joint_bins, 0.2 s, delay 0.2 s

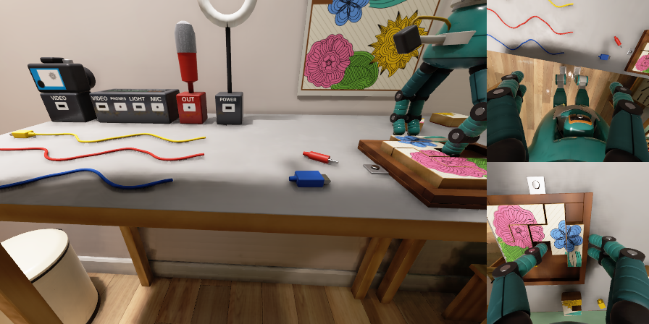R joints 85 89 -54 123 -88 86 -118, 434 -289 818, 1 0 -100, 100 -10 1, 63, tips 0 -41 146, 12 39 147, -12 39 147. L joints 129 52 -57 115 -64 105 8, 368 49 1020, 0 0 -100, 0 -100 0, 126, tips 0 75 145, 12 -74 147, -12 -74 147. Torso joints 358. Base. Camera 183 -6 909, 89 -6 -45, -7 -100 0

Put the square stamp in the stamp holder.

131 130 130 122 133 133 142 127 128 128 128 128 128 128 128 128 128 128 128 128 128 128 128 128 255 128 128 128 128 128 128 128 128 128 128 128 128 128
